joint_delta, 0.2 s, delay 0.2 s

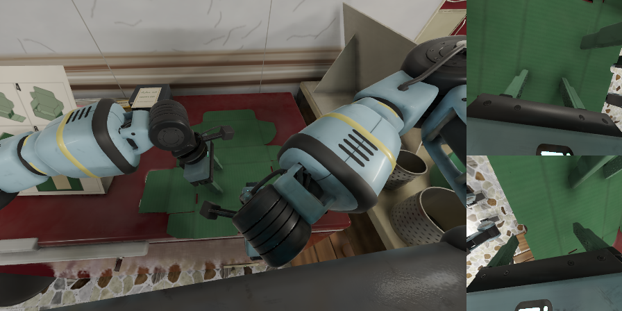R joints 127 19 -108 140 66 -88 40, 336 -71 15, 34 -3 -94, 93 -9 34, 110. L joints 109 25 -86 107 84 -73 -15, 452 -3 17, -3 -35 -94, -100 9 -1, 64. Torso joints 357. Base. Head -8 52. Camera 205 -11 429, 61 -9 -79, -14 -99 0

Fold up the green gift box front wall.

R501501501500501500499500 L492501491511489504509501 B500500500
